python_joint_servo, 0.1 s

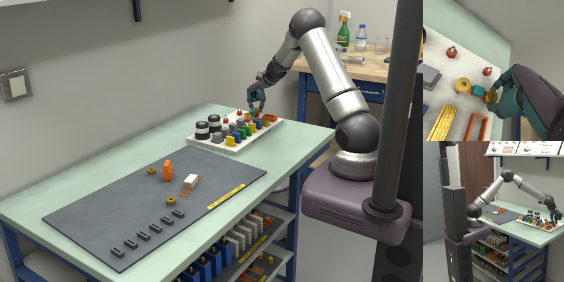R joints 30 45 -17 77 55 38 -70, 588 -353 52, 0 1 -100, 99 -14 0, 10, tips 10 29 124, 15 63 125, 7 45 63, -11 43 56, -22 42 51. Torso joints 658. Base. Camera -255 1037 654, 56 -72 -41, -80 -60 -4
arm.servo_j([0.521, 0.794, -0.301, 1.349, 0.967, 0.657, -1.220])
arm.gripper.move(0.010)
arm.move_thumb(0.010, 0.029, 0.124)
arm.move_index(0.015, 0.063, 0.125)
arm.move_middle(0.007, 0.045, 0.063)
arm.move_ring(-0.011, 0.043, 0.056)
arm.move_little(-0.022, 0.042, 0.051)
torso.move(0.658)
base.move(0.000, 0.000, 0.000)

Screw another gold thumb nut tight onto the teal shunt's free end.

arm.servo_j([0.474, 0.779, -0.341, 1.383, 0.964, 0.589, -1.123])
arm.gripper.move(0.000)
arm.move_thumb(0.019, 0.060, 0.111)
arm.move_index(0.021, 0.033, 0.112)
arm.move_middle(0.007, 0.044, 0.064)
arm.move_ring(-0.011, 0.043, 0.055)
arm.move_little(-0.021, 0.041, 0.052)
